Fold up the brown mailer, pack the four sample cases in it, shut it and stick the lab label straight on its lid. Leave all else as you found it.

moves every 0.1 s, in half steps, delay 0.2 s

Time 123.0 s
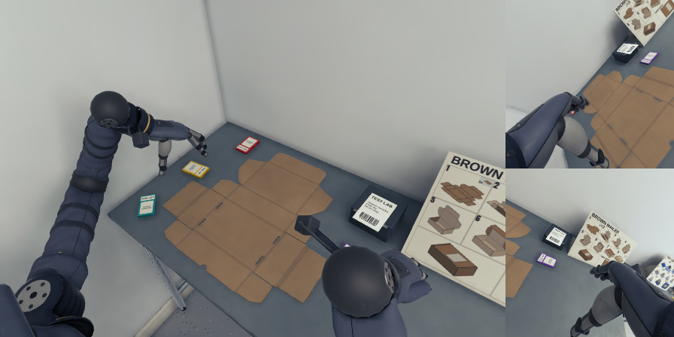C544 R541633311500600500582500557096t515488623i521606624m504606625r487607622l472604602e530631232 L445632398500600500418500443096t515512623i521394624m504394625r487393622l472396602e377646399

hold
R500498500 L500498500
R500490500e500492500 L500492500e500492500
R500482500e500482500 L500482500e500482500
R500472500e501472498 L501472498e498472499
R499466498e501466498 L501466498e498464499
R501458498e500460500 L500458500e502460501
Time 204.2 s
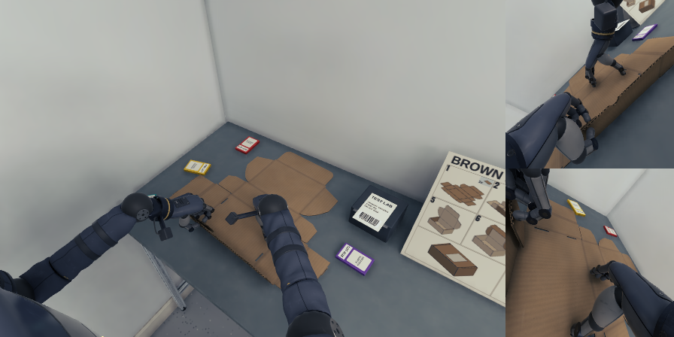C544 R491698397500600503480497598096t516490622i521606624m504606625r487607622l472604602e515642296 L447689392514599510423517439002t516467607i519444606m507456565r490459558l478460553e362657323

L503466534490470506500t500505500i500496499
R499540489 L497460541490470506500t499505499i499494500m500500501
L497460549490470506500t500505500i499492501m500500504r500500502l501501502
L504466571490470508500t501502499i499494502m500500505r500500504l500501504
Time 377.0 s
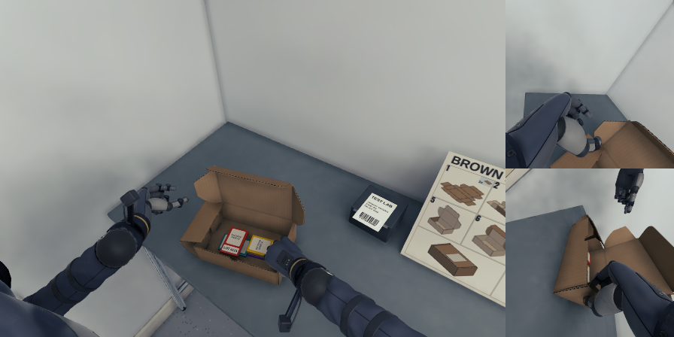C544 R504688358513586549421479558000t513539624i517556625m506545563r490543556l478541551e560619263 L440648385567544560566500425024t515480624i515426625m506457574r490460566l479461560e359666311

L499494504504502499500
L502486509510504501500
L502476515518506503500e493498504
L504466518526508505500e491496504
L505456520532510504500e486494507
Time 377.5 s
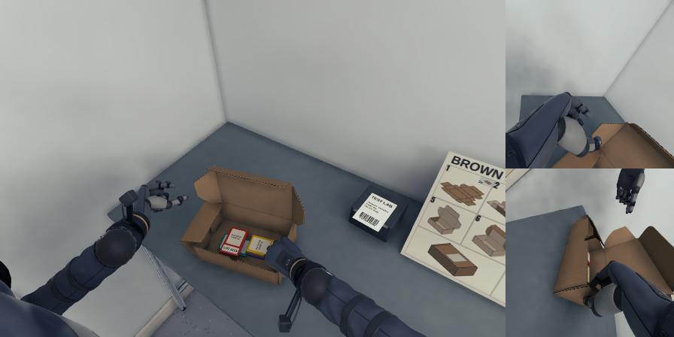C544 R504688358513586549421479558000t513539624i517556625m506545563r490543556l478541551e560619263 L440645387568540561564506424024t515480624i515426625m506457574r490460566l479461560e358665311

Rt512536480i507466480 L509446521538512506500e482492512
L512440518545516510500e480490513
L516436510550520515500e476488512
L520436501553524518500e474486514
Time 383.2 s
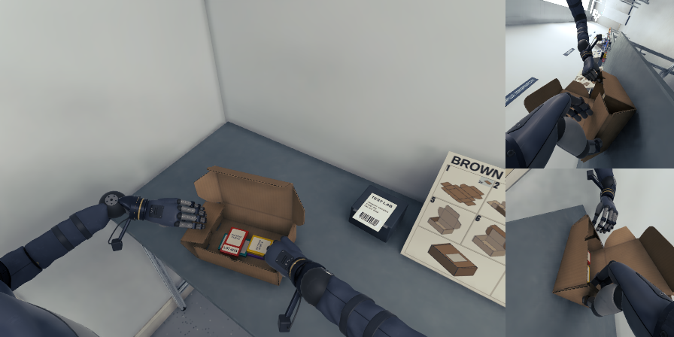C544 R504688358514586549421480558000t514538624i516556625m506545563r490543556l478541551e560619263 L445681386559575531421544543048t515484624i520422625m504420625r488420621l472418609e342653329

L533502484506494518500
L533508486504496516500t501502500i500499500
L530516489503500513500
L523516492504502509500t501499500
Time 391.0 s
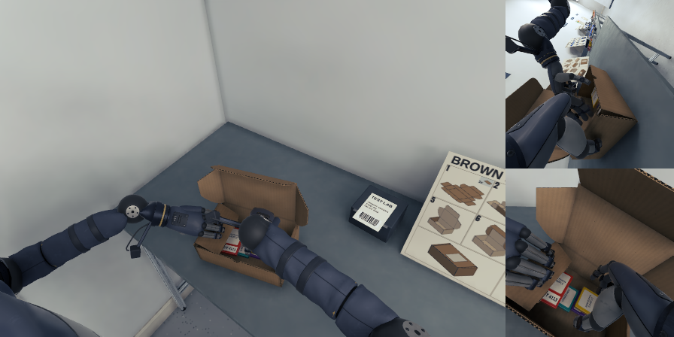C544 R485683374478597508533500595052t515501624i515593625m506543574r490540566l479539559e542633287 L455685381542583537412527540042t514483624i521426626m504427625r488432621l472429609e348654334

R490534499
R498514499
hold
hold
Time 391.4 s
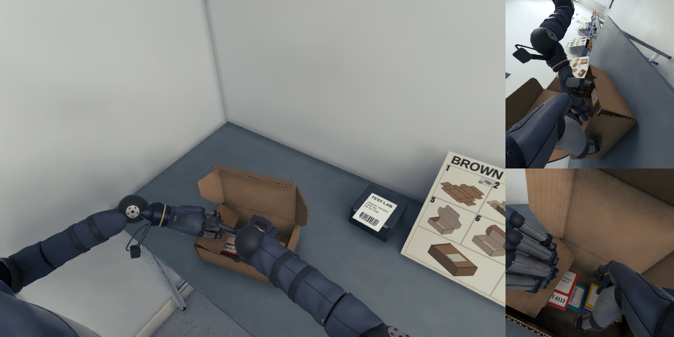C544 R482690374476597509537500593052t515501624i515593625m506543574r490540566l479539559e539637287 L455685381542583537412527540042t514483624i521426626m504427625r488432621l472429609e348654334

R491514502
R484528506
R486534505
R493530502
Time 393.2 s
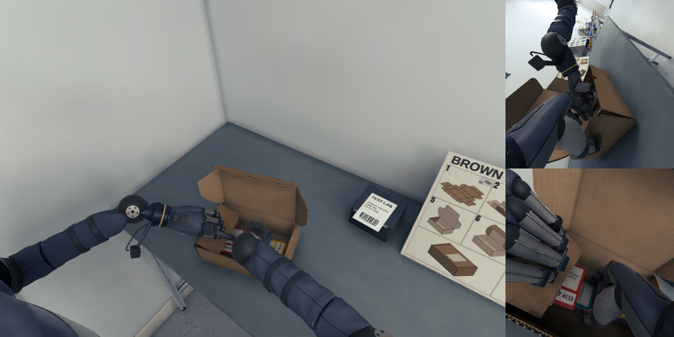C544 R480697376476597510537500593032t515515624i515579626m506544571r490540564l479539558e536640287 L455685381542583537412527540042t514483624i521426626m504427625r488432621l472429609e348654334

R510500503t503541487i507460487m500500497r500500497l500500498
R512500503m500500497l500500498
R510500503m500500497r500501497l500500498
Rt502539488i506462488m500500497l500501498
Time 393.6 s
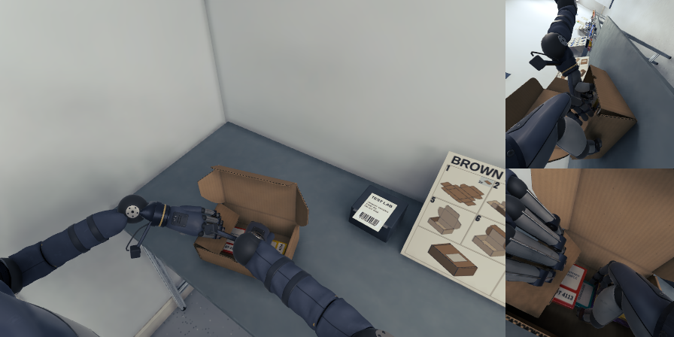C544 R481697376476597509537500593031t516515625i514579625m506544568r490540561l479540555e536640287 L455685381542582537412527540042t514483624i521426626m504427625r488432621l472429609e348654334

hold
Rt501537489i505464489m500501498r500501498l500501498
hold
Rt500520497i502481497r500500499
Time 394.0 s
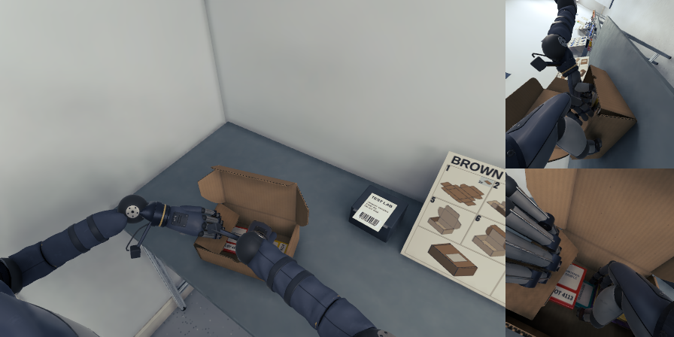C544 R482697376476597509537500593031t516515625i515579625m506544564r490541558l478541553e537640287 L455685381542582537412527540042t514483624i521426626m504427625r488432621l472429609e348654334

Rt501500500i501500500m500499501r500499501l500499501
Rt500499500i501501500
Rt500498500i501502500r500500501l500500501
Rt500497500i501503500
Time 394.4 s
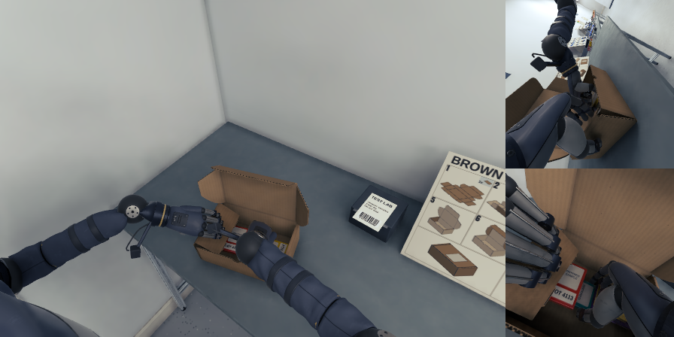C544 R482697376476597509537500593035t516513625i514581625m506544564r490541558l478540552e537640287 L455685381542583537412527540042t514483624i521426626m504427625r488432621l472429609e348654334

Rt500491499i501507500m500500503r500500502l501500502
Rt500484499i501513500m500500506r500500504l500500502
Rt499489500i500509500m500500506l501498503
Rt499496500i500504500m500500506r500500502l501498503
Rr500500502l501499503
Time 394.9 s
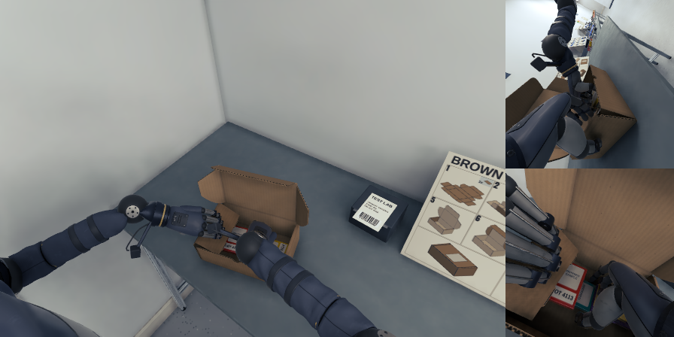C544 R482697376476597509537500593052t516501624i515592625m506543569r490541561l478540554e537640287 L455685381542583537412527540042t514483624i521426626m504427625r488432621l472429609e348654334

R500496500t500502500i500499500m500500503r500500502
R500488500r500500502l500500502e507488506
R501478502r500500502l500500502e509486506
R501472504r500500502e507488506
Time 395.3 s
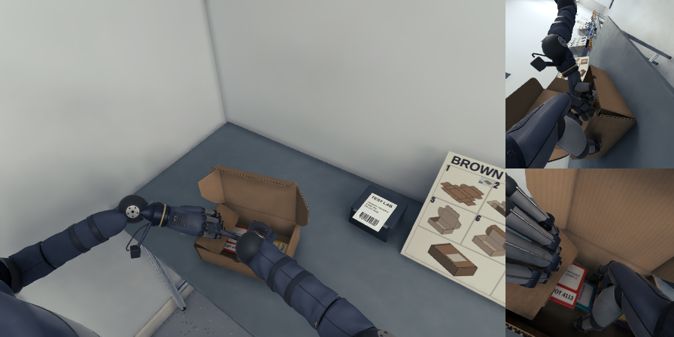C544 R482697376476597509537500593053t515500624i515593625m506543574r490541564l479539558e537639287 L455685381542583537412527540042t514483624i521426626m504427625r488432621l472429609e348654334

R501478502
R501488502
hold
R500500500
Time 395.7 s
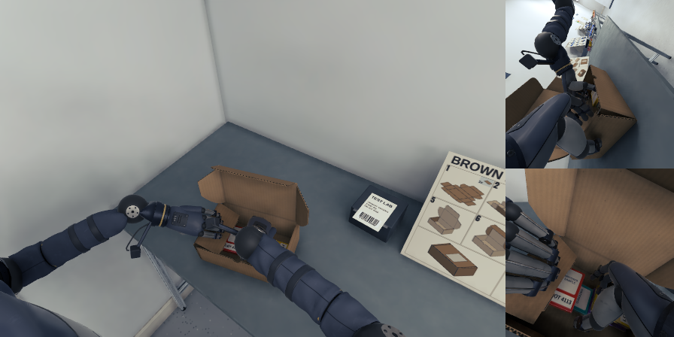C544 R482692377476597510537500593053t515500624i515593625m506543574r490541566l479539559e538637288 L455685381542583537412527540042t514483624i521426626m504427625r488432621l472429609e348654334

hold
R496500501t500492500i500508500
R491500504t500489499i500511499
R485500509
R478502511
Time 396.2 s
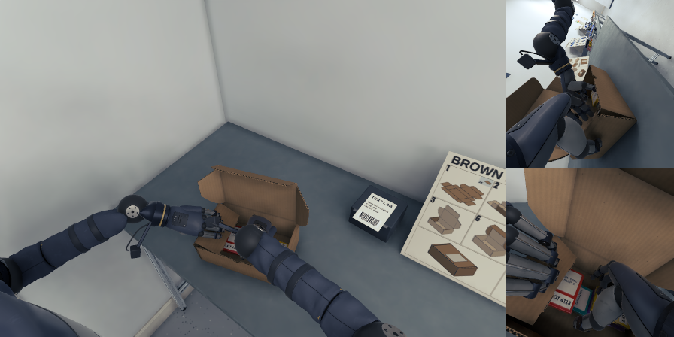C544 R481692377476597509537500593060t515495624i515598626m506543574r490541566l479539559e537637289 L455685381542583537412527540042t514483624i521426626m504427625r488432621l472429609e348654334

R475506510t500499500
R477508508
R484512506
R491514504
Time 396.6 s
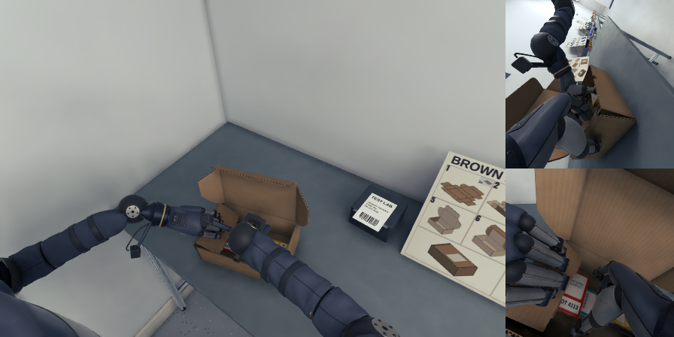C544 R477693379476597509537500593069t515489623i515603625m506543574r490541566l479539559e534639292 L455685381542583537412527540042t514483624i521426626m504427625r488432621l472429609e348654334

R496512501
hold
hold
R500500500
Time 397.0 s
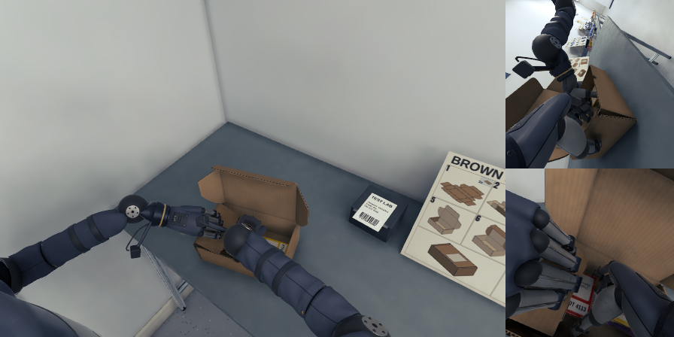C544 R475695380476597509537500593069t515490624i515603625m506543574r490541566l479539559e532640292 L455685381542583537412527540042t514483624i521426626m504427625r488432621l472429609e348654334

hold
Rt500510501i500492501
Rt500514501i500488501
R502500501t500512500i500490500
Rt500506502i500497501
Rt501521503i501481503m500500497r500500498l500501498
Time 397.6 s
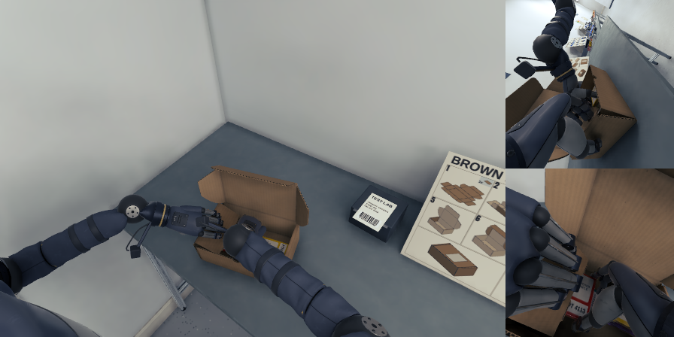C544 R475695380476597509537500593058t515496624i515596626m506543574r490541566l479539559e532640292 L455685381542583537412527540042t514483624i521426626m504427625r488432621l472429609e348654334

Rt502536500i502463501r500500497l501500497
Rt502541498i503458499m500500497l501500497
Rt502544498i502462499m500500497r500500497l501500498
Rt502545498m500500497r500500497l500500498
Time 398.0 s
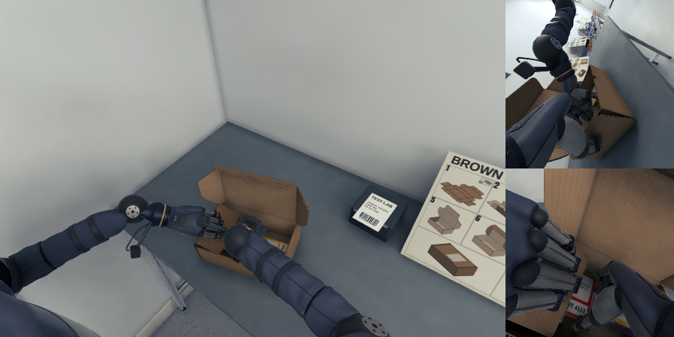C544 R475695380476597510537500593058t515495625i515594627m506543572r490541563l479539557e532640292 L455685381542582537412527540042t514483624i521426626m504427625r488432621l472429609e348654334

Rm500500497l500500498
R502500499m500500497r500500497l500500498
R507500498
R512500495m500500497r500501497l500501498
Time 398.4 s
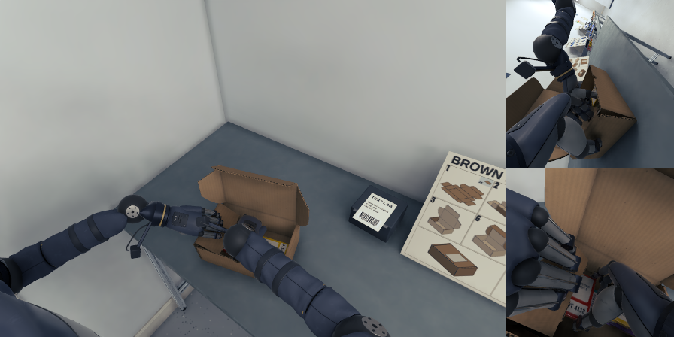C544 R475695380476597510537500593057t515497625i516594627m506543568r490541560l479539554e532640292 L455685381542582537412527540042t514483624i521426626m504427625r488432621l472429609e348654334

R517500492
R521500491
R523500492m500501498r499501499l500501499e517490490
R516500494
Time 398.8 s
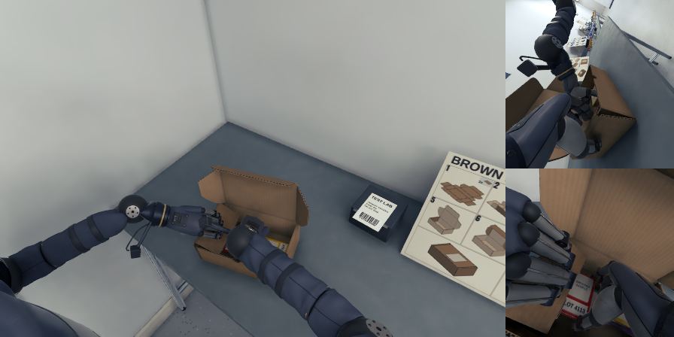C544 R478695379476597510537500593057t515497625i516594627m506543565r491541557l479540552e535640290 L455685381542582537412527540042t514483624i521426626m504427625r488432621l472429609e348654334

R507500498
hold
hold
R500504500
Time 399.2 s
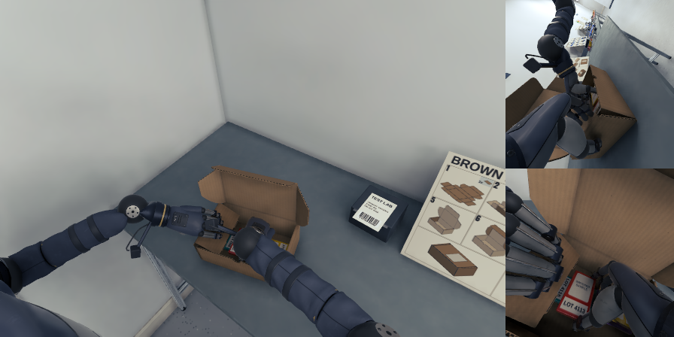C544 R481695378476597510537500593057t515497625i516594627m506544563r490542557l478541551e536638289 L455685381542583537412527540042t514483624i521426626m504427625r488432621l472429609e348654334

R500508500
R501512498
R501516498 L502502501
L508512502
L514524504500502500500
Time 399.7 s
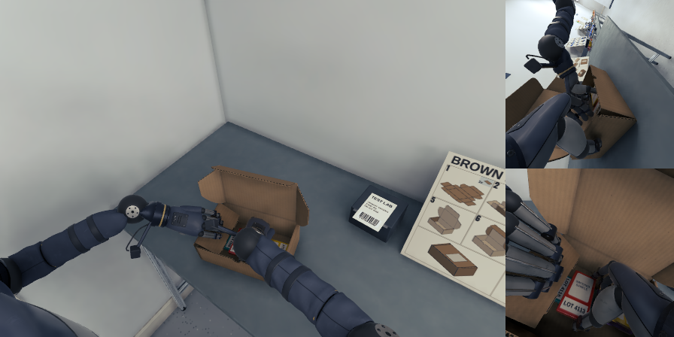C544 R481696378476596510537499593057t515497625i516594627m506544563r490542557l478541551e536639289 L455685381542582537412527540042t514483624i521426626m504427625r488432621l472429609e348654334

L511534505
L503534505
L499524502
hold
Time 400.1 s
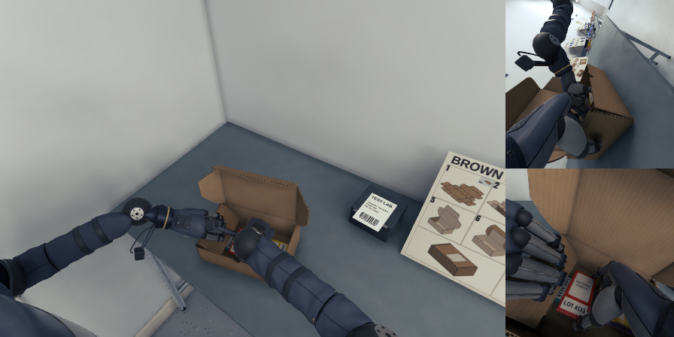C544 R481696378476596510537499593057t515497625i516594627m506544563r490542557l478541551e536639289 L457690381543582537413527541042t514483624i521426626m504427625r488432621l472429609e350655333

Lt501499500
hold
L499502502502500499500t501495500i500502500
L498504506509502490500t502483497i500508498m500504499
L495508511515504481500t503470492i499515496m500507498
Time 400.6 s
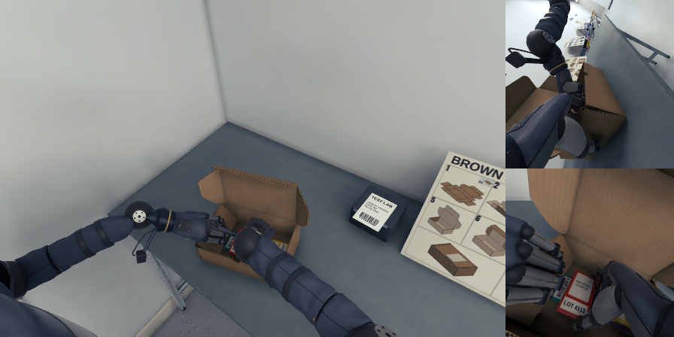C544 R481696378476596510537499593057t515497625i516594627m506544563r490542557l478541551e536639289 L456692381543582537413527541042t514483624i521426626m504427625r488432621l472429609e350656333

L492512514516502488500t504462486i499519494m500510497
L493516513513502499500t503468488
L498518506509502505500t502476491i500511497m500507499r500505500l500505500
L501522502t500487496i500504500r500506500l500507500
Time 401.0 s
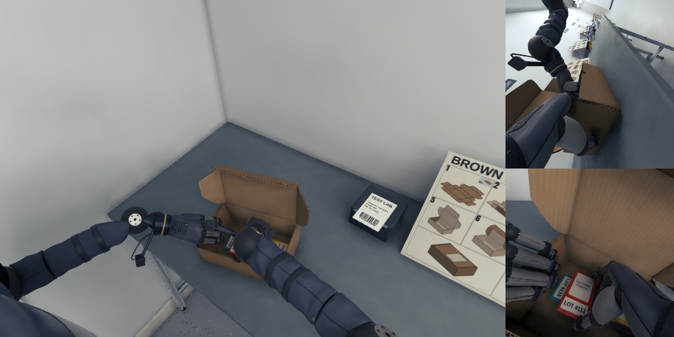C544 R481696378476597510537499593057t515497625i515594627m506544563r490542557l478541551e536639289 L454694384549575544416529545011t517464620i520441622m504435623r488432621l472429609e348656330

L499530502t499496500i500500502m500500501
L499534504499502498500t500500501i500498502m500497502
L499536504t501503502i500497502m500496502
Lt501505502i500496501
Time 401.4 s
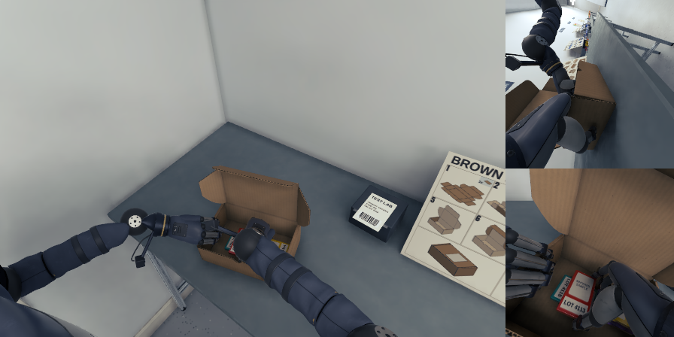C544 R481696377476596510537499593057t516498625i515595627m506544563r490542557l478541551e536639289 L454695384548575546415527545007t515462620i520441623m504439623r488437621l472434609e348656330

L499524504507504506500t501505502i500496501m500497501
L499514504510502511500t501505501
L501508502510502511500t500508502i501494501m500496501r500493500l500495500
L503502503510500509500m500497500l500494500
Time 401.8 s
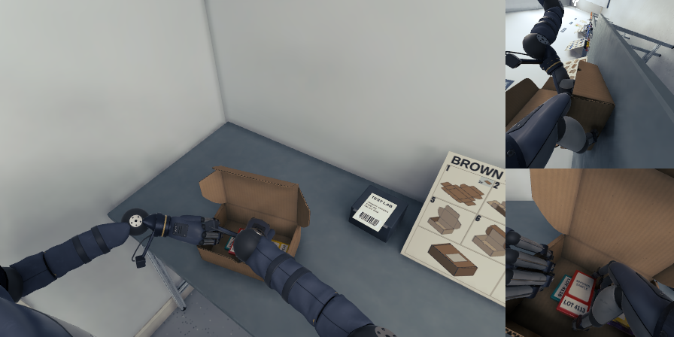C544 R481696377476596510537499593057t516497625i515595627m506544563r490542557l478541551e536639289 L454695384547576545415526546018t515468623i520436625m504435625r488438621l472435609e348655331

Li501495500l501493500
L504504501i500497500l501497500
hold
Li499500500l500501500
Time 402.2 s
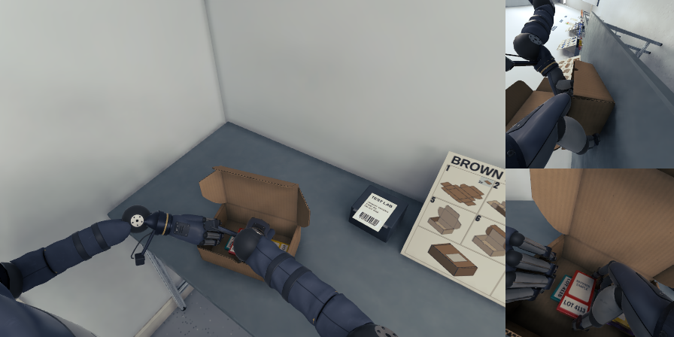C544 R481696378476596510537500593057t516497625i515594627m506544563r490542557l478541551e536639289 L454695384543577547414519547029t515475625i522430625m504431625r488431621l472428609e348655332

L501506502502500501500t500494499i500504500m500504500r500504500l500504500
L499506504t500493499i500505500l500505500
L495506505t500494500i500505500m500505500r500504500l500505500
L495506505t500497500i500499500m500505500r500504500l500505500
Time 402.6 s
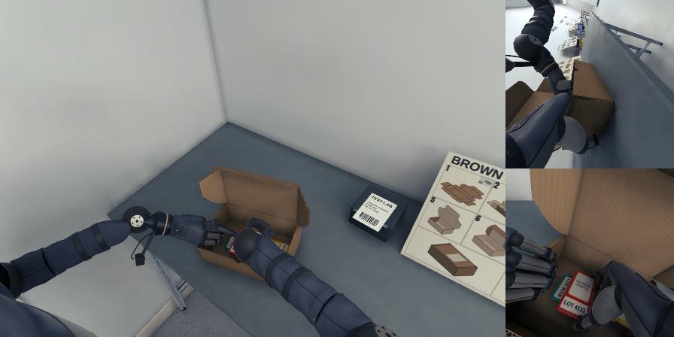C544 R481696378476596510537499593057t516497625i515594627m506544563r490542557l478541551e536639289 L454695384543577548414520547023t515471624i521432625m504434625r488434621l473431609e348655332

L497506503501500498500t500497500m500505500r500504500l500505500
L497504503497500489500t500496500m500505500r500504500l500503500
L497502505492500477500t500496500m500499500r500505500l500499500
L497500505489500470500t500496500m500499500r500499500
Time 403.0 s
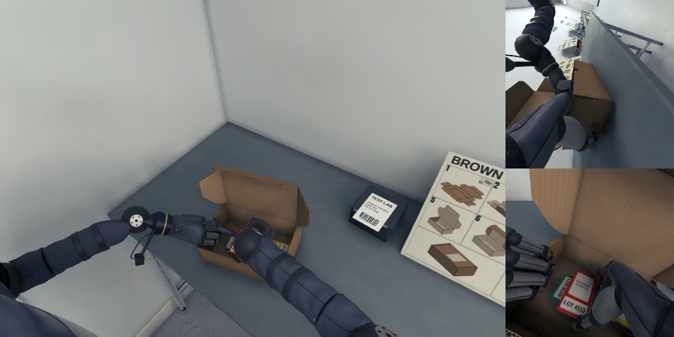C544 R481696378476596510537500593057t516497625i515594627m506544563r490542557l478541551e536639289 L453695384546576547415523547017t515467624i521431626m504439626r488438622l472435610e347655331

L495500505490498468500t500500499i500501500m500501500r500501500l500502500
L495500505493500480500t502485495i500509498m500506498r500502499l500502499
Lt504469487i499516496m500509497r500504499l500503499
L499500504501502496500t506459479i499518494m501510495r500505498l500504499
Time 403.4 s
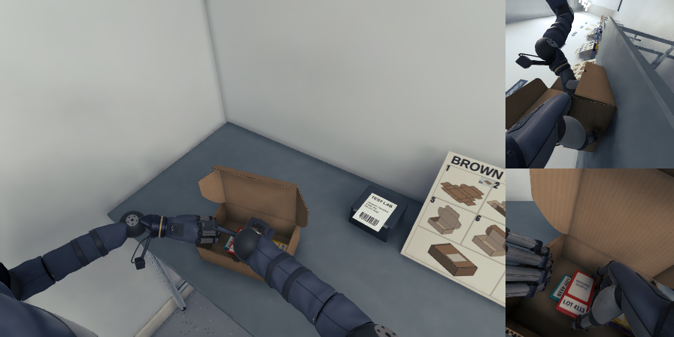C544 R480696378475596510537499593057t517497625i516594627m506544563r490542557l478541551e536639289 L454694384558570542420541543017t514469625i521432625m504441625r488439622l473433610e348657326

Li499511497r500506498
L499500502t507460480i500503500l499505499
Rt499543498m500501500r500501499l500501499 Li500499501r501506498
L499500502500504494500
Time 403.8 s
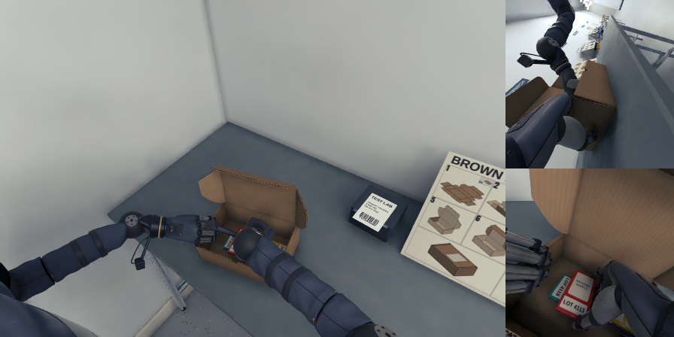C544 R480696378475596510537499593057t517497625i516594627m506544563r490542557l478541551e536639289 L453694385557570543419539543007t514466624i520444622m505444624r487439622l473432609e348657327

L499502502503504505500i500502499
L502504501508504517500
L502504501509504519500t507463480i500503499m500509496r500507497
L502508499506502516500t506465481m500511495
